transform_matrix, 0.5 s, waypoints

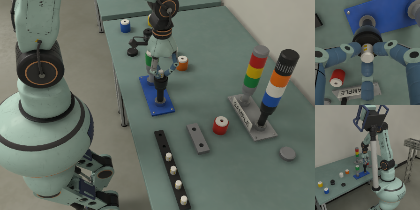R 334 38 165, 0 0 -100, 70 71 0, 20, tips 0 -18 145, 15 8 145, -16 9 146. Base. Camera 134 -693 804, 17 66 -73, 97 -24 1
matrix: -0.711 0.703 0.002 0.334 0.703 0.711 0.003 0.038 0.001 0.003 -1.000 0.165; gripper: 0.020; thumb: 0.000 -0.018 0.145; index: 0.015 0.008 0.145; middle: -0.016 0.009 0.146
base: 0.000 0.000 0.000

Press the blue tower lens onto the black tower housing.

matrix: -0.721 0.693 0.001 0.328 0.693 0.721 -0.004 0.099 -0.003 -0.002 -1.000 0.197; gripper: 0.064; thumb: 0.000 -0.040 0.146; index: 0.035 0.020 0.146; middle: -0.035 0.020 0.147
